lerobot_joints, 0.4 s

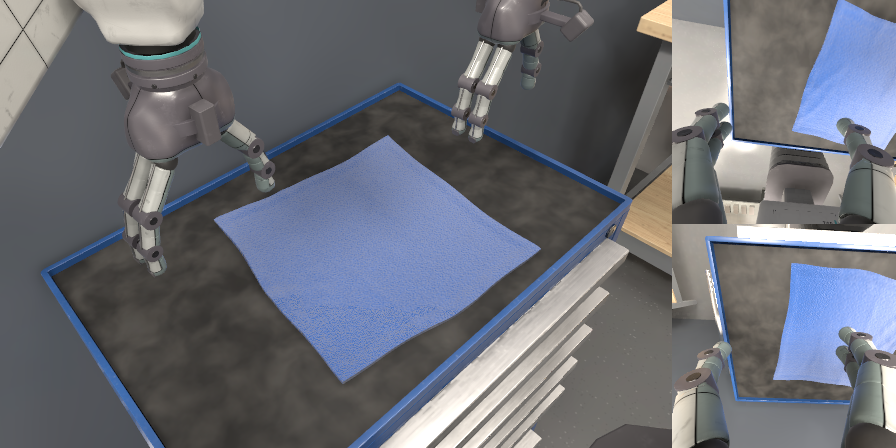R joints 104 54 -70 101 -82 113 134, 482 -232 177, 0 0 -100, -10 100 0, 120, tips 0 -69 146, 12 68 147, -12 68 147. L joints 121 38 -92 87 -73 103 -34, 533 145 198, 0 0 -100, 10 -100 0, 120, tips 0 69 146, 12 -68 147, -12 -68 147. Torso joints 230. Camera 153 296 554, 56 -45 -70, -66 -75 -5
{"right_j1.pos": 104.1, "right_j2.pos": 53.7, "right_j3.pos": -70.5, "right_j4.pos": 101.1, "right_j5.pos": -81.5, "right_j6.pos": 112.9, "right_j7.pos": 134.1, "right_grip.pos": 95, "right_thumb_x.pos": 0.0, "right_thumb_y.pos": -69.1, "right_thumb_z.pos": 146.0, "right_index_x.pos": 11.5, "right_index_y.pos": 67.8, "right_index_z.pos": 147.2, "right_middle_x.pos": -11.5, "right_middle_y.pos": 67.8, "right_middle_z.pos": 147.2, "left_j1.pos": 120.9, "left_j2.pos": 38.3, "left_j3.pos": -91.6, "left_j4.pos": 86.6, "left_j5.pos": -72.9, "left_j6.pos": 103.3, "left_j7.pos": -34.4, "left_grip.pos": 95, "left_thumb_x.pos": 0.0, "left_thumb_y.pos": 69.1, "left_thumb_z.pos": 145.9, "left_index_x.pos": 11.5, "left_index_y.pos": -67.7, "left_index_z.pos": 147.0, "left_middle_x.pos": -11.5, "left_middle_y.pos": -67.7, "left_middle_z.pos": 147.0, "t1.pos": 230.0}

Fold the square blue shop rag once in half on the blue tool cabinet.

{"right_j1.pos": 107.1, "right_j2.pos": 58.9, "right_j3.pos": -78.3, "right_j4.pos": 112.8, "right_j5.pos": -78.3, "right_j6.pos": 105.8, "right_j7.pos": 112.5, "right_grip.pos": 72, "right_thumb_x.pos": 0.0, "right_thumb_y.pos": -56.5, "right_thumb_z.pos": 145.7, "right_index_x.pos": 11.5, "right_index_y.pos": 50.1, "right_index_z.pos": 147.0, "right_middle_x.pos": -11.5, "right_middle_y.pos": 50.1, "right_middle_z.pos": 147.0, "left_j1.pos": 120.7, "left_j2.pos": 40.2, "left_j3.pos": -94.0, "left_j4.pos": 99.7, "left_j5.pos": -71.6, "left_j6.pos": 97.5, "left_j7.pos": 4.0, "left_grip.pos": 72, "left_thumb_x.pos": 0.0, "left_thumb_y.pos": 57.5, "left_thumb_z.pos": 145.8, "left_index_x.pos": 11.5, "left_index_y.pos": -49.4, "left_index_z.pos": 146.9, "left_middle_x.pos": -11.5, "left_middle_y.pos": -49.4, "left_middle_z.pos": 146.9, "t1.pos": 229.0}
